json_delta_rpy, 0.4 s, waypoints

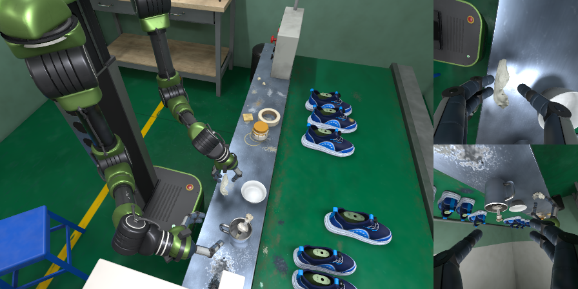R 460 -345 937, 47 67 -57, -82 58 0, 79, tips 0 -49 145, 12 48 147, -12 48 146. L 440 -61 788, 3 1 -100, 99 14 3, 39, tips 0 29 145, 12 -28 147, -12 -28 147. Camera 573 -612 1680, -19 61 -77, 96 29 -1

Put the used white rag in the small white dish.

{"right": {"position": {"x": 0.1, "y": -0.1, "z": -0.1}, "thumb": {"thumb_x": 0.0, "thumb_y": 0.5, "thumb_z": 0.0}, "index": {"index_x": 0.0, "index_y": 0.4, "index_z": 0.0}, "middle": {"middle_x": 0.0, "middle_y": -0.1, "middle_z": 0.0}}, "left": {"position": {"x": -3.5, "y": -5.9, "z": -0.7}, "rotation": {"roll": -0.3, "pitch": 1.9, "yaw": -2.4}, "grip": 0.32, "thumb": {"thumb_x": 0.0, "thumb_y": 0.1, "thumb_z": 0.0}, "index": {"index_x": 0.0, "index_y": -0.2, "index_z": -0.1}, "middle": {"middle_x": 0.0, "middle_y": -0.3, "middle_z": -0.3}}}
